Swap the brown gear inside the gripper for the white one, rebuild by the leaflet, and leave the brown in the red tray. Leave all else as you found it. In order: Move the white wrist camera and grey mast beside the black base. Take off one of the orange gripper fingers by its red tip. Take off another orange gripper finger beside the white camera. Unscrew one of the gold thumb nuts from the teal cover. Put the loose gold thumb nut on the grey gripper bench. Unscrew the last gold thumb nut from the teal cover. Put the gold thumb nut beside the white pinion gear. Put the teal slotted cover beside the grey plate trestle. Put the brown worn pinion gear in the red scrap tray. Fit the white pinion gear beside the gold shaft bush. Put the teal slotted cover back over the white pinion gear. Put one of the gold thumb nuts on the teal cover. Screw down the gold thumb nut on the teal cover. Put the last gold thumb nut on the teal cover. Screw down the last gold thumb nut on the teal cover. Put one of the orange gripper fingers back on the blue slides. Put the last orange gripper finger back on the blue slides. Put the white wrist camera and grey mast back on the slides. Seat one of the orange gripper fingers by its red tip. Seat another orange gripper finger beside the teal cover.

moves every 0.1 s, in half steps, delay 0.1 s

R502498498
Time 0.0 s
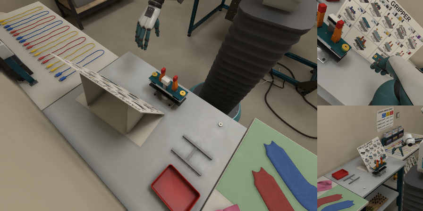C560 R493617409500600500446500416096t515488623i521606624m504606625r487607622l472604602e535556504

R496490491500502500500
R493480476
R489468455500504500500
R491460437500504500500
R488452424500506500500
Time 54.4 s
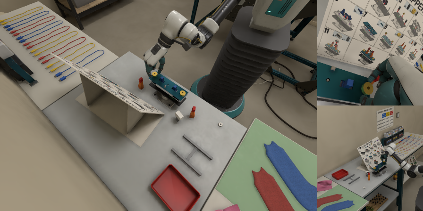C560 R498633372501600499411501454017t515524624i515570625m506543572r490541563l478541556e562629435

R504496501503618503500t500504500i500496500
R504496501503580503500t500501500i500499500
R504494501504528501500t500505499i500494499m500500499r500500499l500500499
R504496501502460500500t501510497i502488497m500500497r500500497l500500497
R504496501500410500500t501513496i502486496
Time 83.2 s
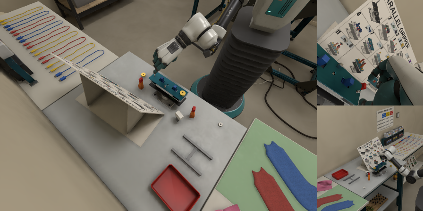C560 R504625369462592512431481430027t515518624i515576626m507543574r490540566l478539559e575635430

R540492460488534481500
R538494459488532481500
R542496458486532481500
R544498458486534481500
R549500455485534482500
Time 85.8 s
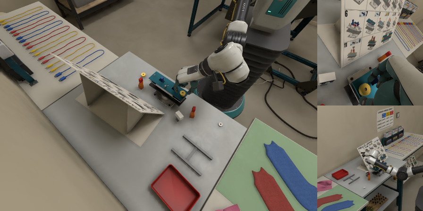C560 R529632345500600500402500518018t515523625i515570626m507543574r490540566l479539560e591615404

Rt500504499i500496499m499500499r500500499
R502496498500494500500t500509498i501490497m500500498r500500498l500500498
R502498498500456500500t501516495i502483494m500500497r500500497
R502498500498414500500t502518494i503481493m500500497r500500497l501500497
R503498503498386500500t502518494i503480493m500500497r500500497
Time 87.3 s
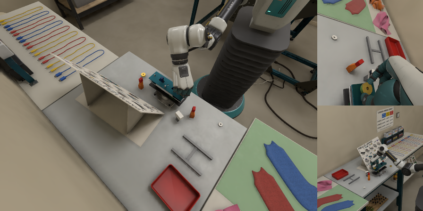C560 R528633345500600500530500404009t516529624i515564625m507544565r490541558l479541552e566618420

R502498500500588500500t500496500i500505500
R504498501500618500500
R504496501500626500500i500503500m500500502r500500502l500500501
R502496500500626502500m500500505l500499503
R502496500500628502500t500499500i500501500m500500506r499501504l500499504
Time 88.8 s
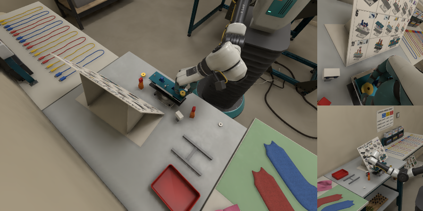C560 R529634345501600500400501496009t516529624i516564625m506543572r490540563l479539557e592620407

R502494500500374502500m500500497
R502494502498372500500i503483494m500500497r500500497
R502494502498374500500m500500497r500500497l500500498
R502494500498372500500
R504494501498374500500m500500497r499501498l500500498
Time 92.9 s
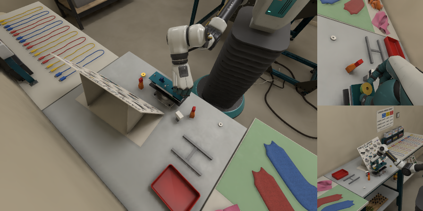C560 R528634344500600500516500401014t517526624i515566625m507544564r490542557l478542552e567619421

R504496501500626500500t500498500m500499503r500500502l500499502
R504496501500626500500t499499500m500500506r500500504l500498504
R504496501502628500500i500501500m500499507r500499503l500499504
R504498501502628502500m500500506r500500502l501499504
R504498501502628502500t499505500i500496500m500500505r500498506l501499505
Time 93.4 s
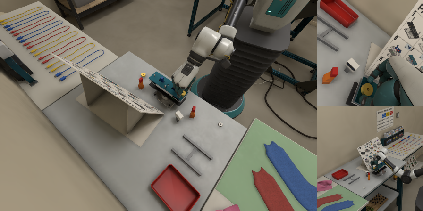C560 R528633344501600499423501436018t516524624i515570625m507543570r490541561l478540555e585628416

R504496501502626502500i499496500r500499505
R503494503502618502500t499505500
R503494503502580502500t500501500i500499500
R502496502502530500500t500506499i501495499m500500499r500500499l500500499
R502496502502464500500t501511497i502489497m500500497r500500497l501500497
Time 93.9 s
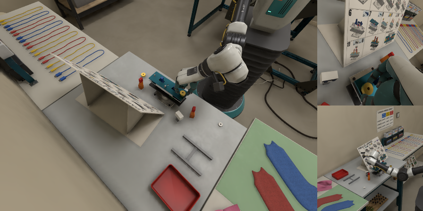C560 R529633344500600499401500516012t515528625i515567625m507543574r490540566l479539560e592616405

R502496502500414500500i501490497
R502496502500384500500i501492498m500500497r500500497
R502496502500376500500t500511497i501491498m500500497r500500497l501500497
R502496502500374502500t500512496i502489497m500500497
R502496500498372502500t499514496i502488497m500500497r500500497
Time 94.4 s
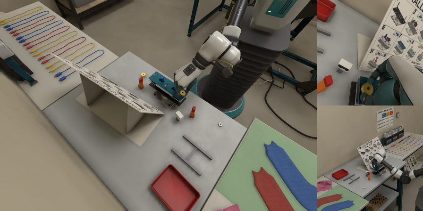C560 R529633345501600500417501444009t516530624i515564625m507544569r490540561l479539556e589626412

R502496500498374500500m500500497r500501497l500500498
R502496502500372500500m500500497l500500498
R502498502500374500500m500500497r500501498l500500498
R502498500500378498500t499511497i501491497
R502496500498418498500t499504499i500496499m500500501l500501500
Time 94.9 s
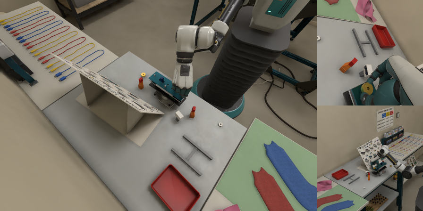C560 R529634345499600501507501400009t517530624i516564625m507544565r490541558l479539553e572624421

R502496500498466498500t500499500i500501500r500500501l500500501
R502496500498534498500t499497500i500503500
R502496500500586498500t499496500i500504500
R504498501500618500500t500497500i500503500
R504496501500626500500
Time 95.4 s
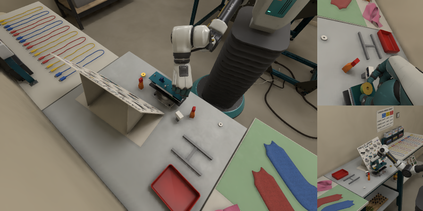C560 R528633345501600500498500400015t516526624i515567625m507544566r490541559l479539554e569622421

R504496501500628500500t500499500i500501500m500500503r500500502l500500502
R504496501502626500500t499499500i500501500m500500505r500500503
R504498501502626502500i500502500m499500506r500500504
R502496500502626502500t499505500i500497500m499500506r500499506l501500505
R502496498502624502500t499505500
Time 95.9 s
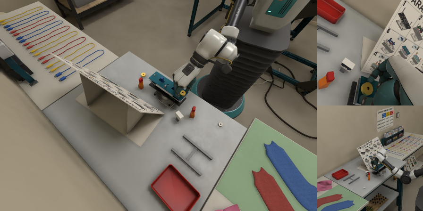C560 R529634345501600499413500451017t516524624i515570625m506543571r490541562l478539556e588627414

R502494498502620500500
R504496501502584502500t500499500i500497500l500500501
R503494503502538502500t501504499r500500499l500500499
R503496503502474500500t501509498i501493498m500500497r500500497l500500498
R502494500500422500500t501510498i501492498l501500497
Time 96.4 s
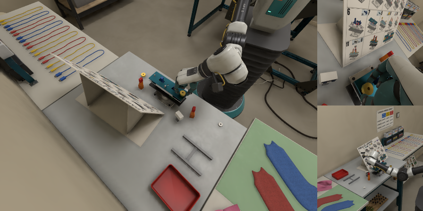C560 R529634345500600499401500516012t515528624i516566625m506543574r490540566l479539559e592616405

R502496502500388500500t500505499i500495499m500500497r500500497
R501496504500376502500t499507499i500495499m500500497r500500497l501500497
R500496502500374502500t498508498i500494498m500500497
R500498502500374502500t498510498i501492498m500500497r500500497l500500498
R500498502500374500500t498512497i501491498m500500497r500500497l500500498
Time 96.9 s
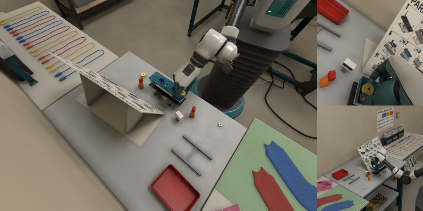C560 R529634344500600500427500431010t517529624i515564625m506543569r491540561l480539555e588627414

R500498502500372500500t498513496i502491497m500500497l500500498
R500496502500372500500t498514496i502490497m500500497r499501498l500501498
R500496502498374500500t498513496
R500494502498406498500t499506498i500496499m500500499r500500499
Rt500499500i499501500m500500502r501499501l500499501
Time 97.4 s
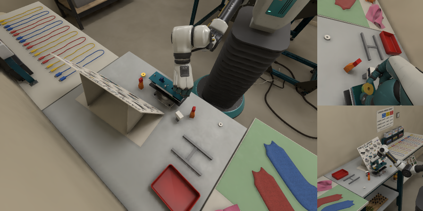C560 R529634345500600501521501402009t517529624i516563624m506544565r490540558l479540553e569622421

R500494500498518500500t499497500i499503500
R502494502500576500500t499496500i500504500r500500501
R503496503500612500500i500503500
R506496501500624500500t500498500
R504496499500628500500t499498500m500500503r500500502l501500502
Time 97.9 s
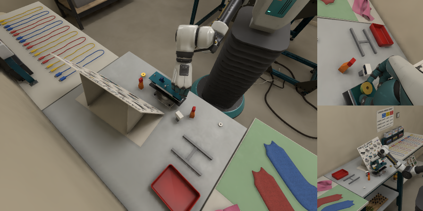C560 R528633345501600500482500402016t517525624i516568625m506544567r491539559l479539554e572625421

R504496499500628500500i500501500m500500505r500500504l500500502
R504496501502628502500t498499500m500500502r500500503
R504496501502628502500t498502500i499500501m500500505r499501505l500500504
R504496501502624502500t499505500i499498501l500500504
R504496501502622502500i500497500
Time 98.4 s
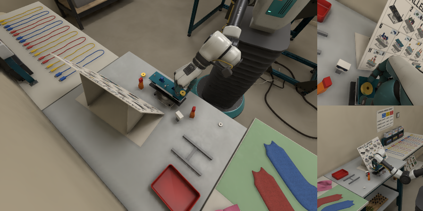C560 R529633345501600499406500467017t515524624i515570625m506543572r490540564l479539557e590626412

R504496501502592502500t500501500i500498500
R504494501502550500500t500505499i501494499m500500499r500500499
R502496500502486500500t501509498i501489498m500500497r500500497l501500498
R502498500502430500500t501514496i502485496
R502498502500394500500m500500497r500500497l501501497
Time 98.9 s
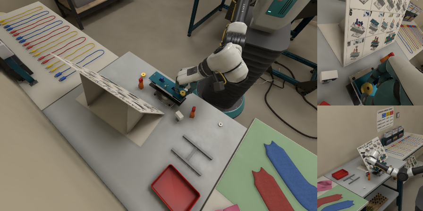C560 R529633345500600500400500507009t515530624i515565625m506543572r490540564l479539558e592616405

R503496503500378500500t501513496i502487496m500500497r500500497l501500497
R502496500500374500500m500500497
R502496500500374500500m500500497r500500497l500500498
R502496498498374500500m500500497l500500498
R502496498498374500500
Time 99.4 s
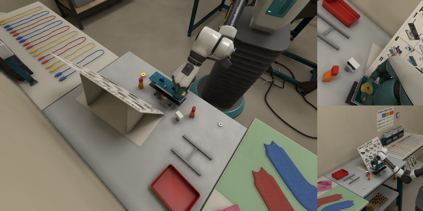C560 R529633345500600501440501420009t516530624i515564625m506543568r490540560l479539555e585628416

R502496498498374500500m500500497r500501497l500501498
R504496501500374498500
R504496501498398498500
R504494501498442498500t500514496m500501498r500501499l500501499
hold
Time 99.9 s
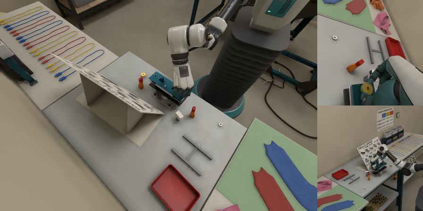C560 R529633345500600500530500405009t516529624i515563625m507543564r490541557l479540552e567619420

hold
Rm500501499r499501499l500501499
Rt500511498i501491498r500501499
R502496500t500504499i500497499
R502496500500508500500t500499500i500501500m500499501r500499501l500499501
R502498500500548500500t500497500i500503500r500499501
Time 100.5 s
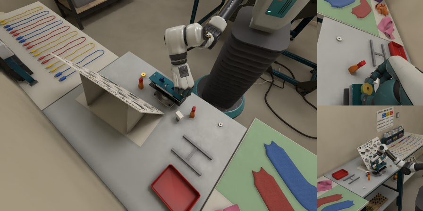C560 R529633345500600500533500406011t515529624i515564625m507545562r490542556l478542551e566617420

R503498503500592500500t500497500i500504500
R505500503500618500500
R503496503500626500500t500498500m500500501r500500501
R502496500500626500500t500498500i500502500m500499505r500498503l501498503
R502496500502626502500m500500506r500499506
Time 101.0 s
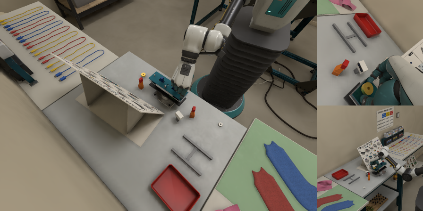C560 R529633345501600499456500410016t515525624i515568625m507544564r490541557l478541552e577628420

R502498500502626502500m500500506l501499505
R504496501502628502500t500505500i500496500m500500507r500500506l501500505
R504496501502626500500t500505500i500496500r500500504
R502494500502618502500
R502494502503582503500t500501500i500499500l500500501
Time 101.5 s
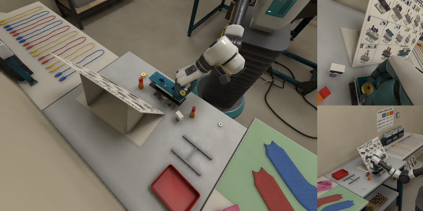C560 R529634345501600499400501492012t515528624i515567625m507543574r490540566l479539559e591622409

R502494502502532502500t501505499i501495499m500501499r500500499l500500499
R503496503500468500500t501511497i501490497m500500497r500500497l500500497
R502496500500418500500t502513496i502487496
R502496500500386500500m500500497r500500497
R502494500500376500500t500512497i502488497m500500497r500500497l501501498
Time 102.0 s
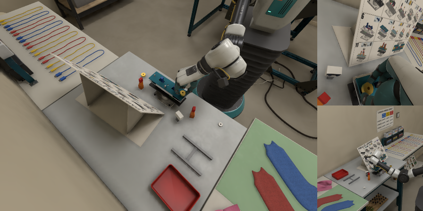C560 R529633345501600500401501484009t516530624i515564624m507543572r490540563l479539557e592620407

R502494500500374502500m500500497l501501498
R502494500500374502500m500500497r500500497l501501498
R502496500498374500500m500500497r500500497l500500498
R502496500498374498500
R502496502498374498500t498513496m500500497r500501497l500500498
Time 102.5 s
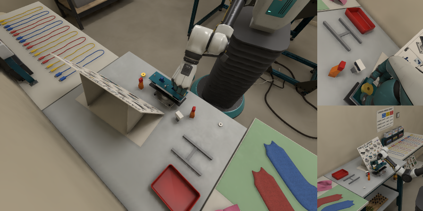C560 R529633345500600501464500407009t517529624i516563625m507543567r491540559l479540554e580628418

R502496502498376498500t499511497i501491498r500501499
R502496502498412498500t499505499i500496499m500500499l500501500
R502494500498460498500t500499500i500501500m500500502r500499501l500500501
R502496500500528500500t500497500i500503500r500499501
R502496500500582500500t500496500i501504500
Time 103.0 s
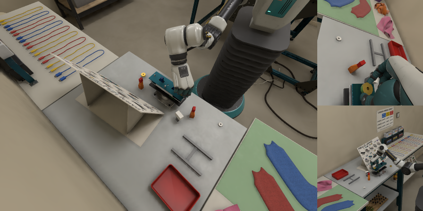C560 R528633345500600500531500405011t517528624i515565625m507543566r491540558l479541553e566618420

R504498501500616500500i500502500
R504496501500626500500
R504496499500626500500t499498500i499501500m500500502r500500502l500500502
R504496499500628500500i500502500m500500505r500500503l500499504
R504496499502628500500i500502500m499500506r500499503
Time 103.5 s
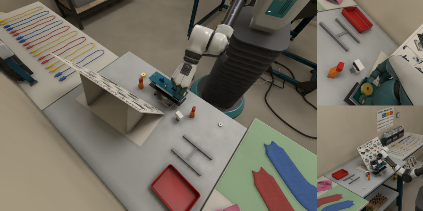C560 R528633345501600499442500419016t516524624i515568625m507543568r491540560l479540554e580628418

R504496501502626502500t499503500i500498500m499500505r499501506l500499505
R504494501502624502500t499505500
R504496501502622502500
R502494500502588502500t500504500i500497500
R502496502t500501500i500499500
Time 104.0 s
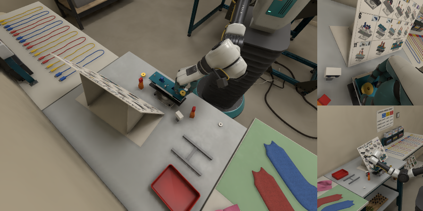C560 R529633344500600499400501507013t515528624i515567625m506543574r490540566l478539560e592619407

R501498504502480500500t501506499i501494499m500500499r500500498l501500498
R503498503502426500500t501509498i501491498m500500497r500500497
R502498502500392500500t500504499i500496499l501500497
R502496502500378500500t498505499i500496499m500500497r500500497l501500497
R501496504500374500500t498506498i500494498m500500497r500500497
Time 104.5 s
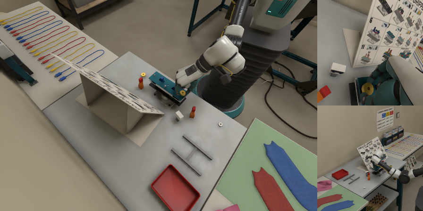C560 R529633344501600500405500469010t517529624i516565625m506543571r490540563l479539557e591623409

R502496502500372500500t498509497i501493498m500500497l501500498
R500496502500372502500t498510497i501492498m500500497r500500497l500500498
R500496502498372500500t498511497i501490498m500500497l500500498
R500496502498372500500i501490497m500500497r500501497l500500498
R500494502498374500500i501491497r500500498
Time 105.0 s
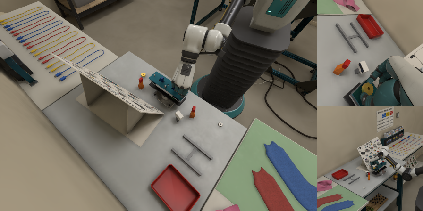C560 R529633345500600501480501402009t517529624i515564625m506543566r490540559l479539554e577627419

R500494502498402500500t499505499i501496499m500500499r500500499
R500492502498448498500t500499500i500501500m500500502r500500501l500500501
R502492500498512500500t500498500i500502500
R502494500500572500500t499497500i500503500r500500501
R504496501500610500500
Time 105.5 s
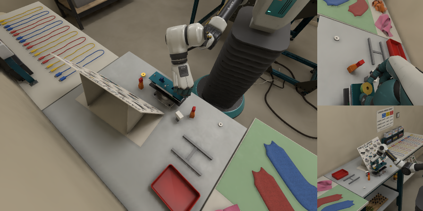C560 R528633345500600500522500403013t517527624i516567625m506543567r490540559l478539554e566618420

R504496501500624500500
R504498501500626502500t499498500i500501500m500500503r500500502l500500502
R504498501500628502500i500501500m500500505r500500504l501499502
R504498501500628502500t498498500i499502500m500500505r500500504l501499503
R504496499502628500500t498500500m500500505r500500504l500500504
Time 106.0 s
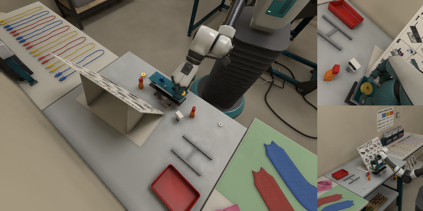C560 R528633345501600499429500430016t516525624i516569625m506543570r490540562l479539556e583628417

R504496499502624500500t499504500i500497500r500500503
R504494499502622502500i500497500l500501502
R502496500502598502500t500504500m500501501
R502494500502554502500i500497500
R502494502502494500500
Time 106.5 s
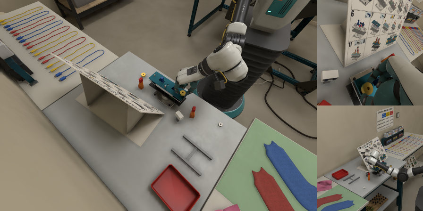C560 R529633345500600499401500515012t515528624i515567625m506543574r490540566l479539559e592617406

R502496502502434500500t500499500i500497500
R502496502500396500500t500504499m500500499
R504498501500380500500t501510498i501493498m500500497r500501498l500500498
R502496500500376500500t501515496i502488496r500500497l501500497
R502498500500372500500m500500497
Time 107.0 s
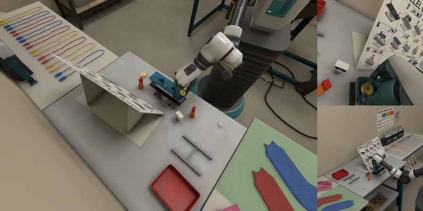C560 R529633345501600500411501454010t516530624i515565625m506544573r490541565l479539558e590625411

R500496500498372500500t500513496i502488497m500500497r500500497l501501497
R502496500498374500500t499513496i501489497m500500497r500500497
R502496500498374500500m500500497l500500498
R502496500498374498500m500500497r500500497l500500498
R502496500498394498500
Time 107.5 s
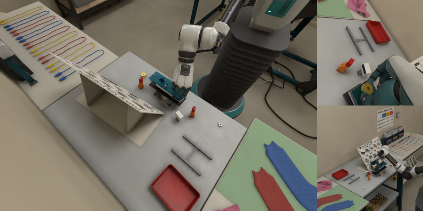C560 R529633345499600501496501400009t517530624i515564624m507544568r491540560l479540555e574625420

R502496500498438498500m500500497r500501497l500501498
hold
Rt498513496m500500497r499501498l500501498
hold
R502496500t498511497i501491498m500501499
Rt500504499i501497499m500500501r501500500l500500501
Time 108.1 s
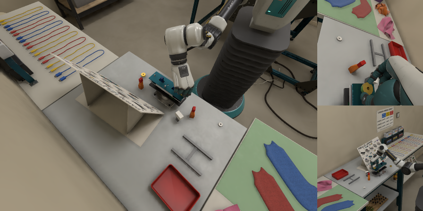C560 R529633345500600500533500406009t517530624i515564625m507544564r490541557l478541551e566617420

R502496500500506500500t500499500i500501500r501500501
R502496500500544500500t500497500i500503500
R502496500500588500500t500497500i500503500
R504496501500618500500
R504494501500626500500t500499500
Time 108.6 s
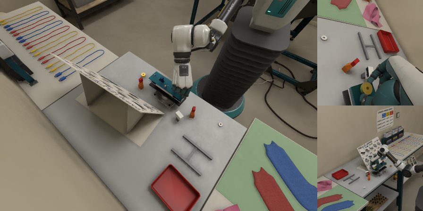C560 R528633345500600500498500400014t517526624i515567625m507544565r491541558l478541552e569622421

R504496501500628500500t500498500m500500502r500500501l500499501
R504498501500626500500t499498500i500501500m500499505r499499502l501499504
R504498501502628500500t499498500i500502500m500500506r499499506l500499503
R504496501502628500500t499504501i500498501m499500508r499499507l501499506
R504496499502626502500r500500506
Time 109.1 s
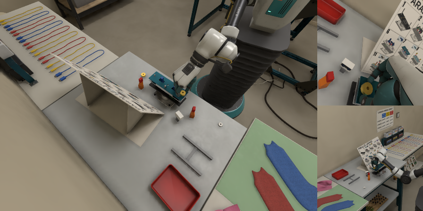C560 R529633345501600499413501451017t516524624i515569625m507543570r490540562l478540556e587627414

R504496501502620502500t499505500m500500503
R504496501503584503500i500497499l500500501
R502494502502538502500t500507498i500493498m500500499r500500499l500500499
R502498502502474500500t501512497i501488497m500500497r500500497l500500497
R502496502500422500500t502515496i502486496
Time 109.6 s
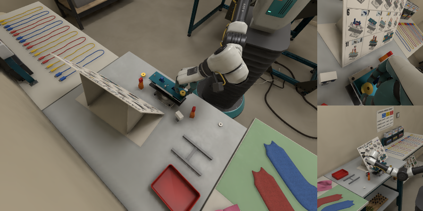C560 R529633345500600499401500516010t515529624i515566625m506543574r490540566l479539559e592615405

R502496502500388500500t501514496m500500497r500500497l501500497
R502496500500376500500t501515495m500500497r500500497l501501498
R502496500500374500500m500500497l501501498
R502496500500374500500t500514496m500500497r500500497l500500498
R502496500498374500500
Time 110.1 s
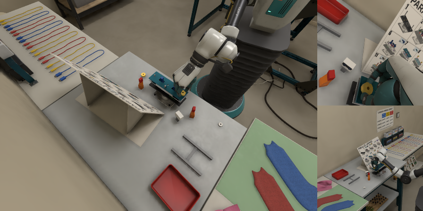C560 R529633345500600500428501431009t516530624i516565625m506543569r490540561l479540555e587627414

R502496500498374500500m500500497r500500497l500500498
R502494500498374500500
R504494501500374498500t500513496i501489497m500500498l500500498
R504494501498406498500t500506499i501495499m500500501l501500500
R504494499498452498500t500499500i500501500r500500501l500500501
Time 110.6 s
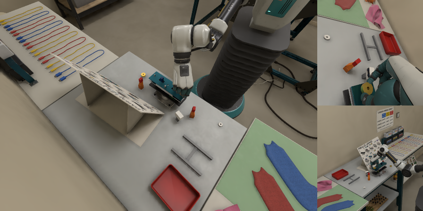C560 R529633345499600501522501402009t515529624i515564625m507544565r490540558l479540552e569622421

R504494499498520498500t500497500i500503500
R504494499500576498500t500496500i500504500
R504496501500614500500
R504496501500624500500i500501500
R504498501500628500500t500498500i500501500m500500503r500500502l500500502
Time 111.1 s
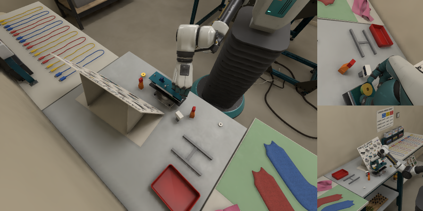C560 R529633345501600500482500402016t516525624i516569625m507544567r490540559l479540553e572624421

R502498500502628500500m500500505
R502496502502628502500i500501500m500500506r499501504
R502496502502628502500t499503500i499499500m500500505r500500506l500499505
R504496501502626502500t499505500i499496500r500500505
R504496501502624500500t500505500r500500503
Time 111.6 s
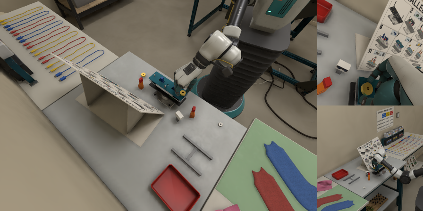C560 R529633345501600499406501466016t515525624i515569625m507543573r490540565l478539558e590626412

R502494500502594502500t500504500i500496500
R502494500502548502500t501504499i501497499l501500500
R502496500502486500500t501508498i502492498m500500498r500500498l501501498
R502496502502430500500t502514496i502488497m500500497r500500497
R501496504500394500500i502487496l501500497
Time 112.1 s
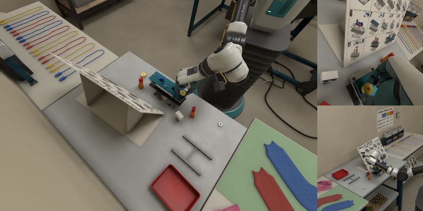C560 R529633344501600500400501507010t515529624i516565625m507543573r490540565l479539559e592616405

R503494503500380502500t500513496i501488497m500500497r500500497l501500497
R502494502500376500500m500500497r500500497
R502496500500372500500t499513496m500500497r500500497l500500498
R500496500498372500500m500500497r500500497l500500498
R500496500498372500500
